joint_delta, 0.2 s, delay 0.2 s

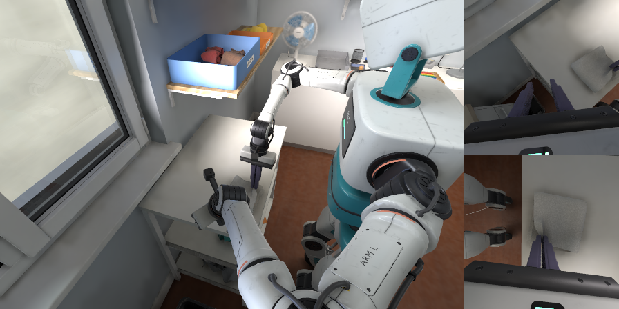R joints 85 25 -108 106 -100 65 -2, 393 -39 820, 1 14 -99, 100 -9 0, 4. L joints 108 64 -124 122 -112 43 36, 489 217 917, 45 -27 -85, -52 -85 -1, 44. Torso joints 376. Base. Camera 254 578 1545, 27 -70 -66, -94 -34 -2

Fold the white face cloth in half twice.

R500499504482511501480496 B500500500
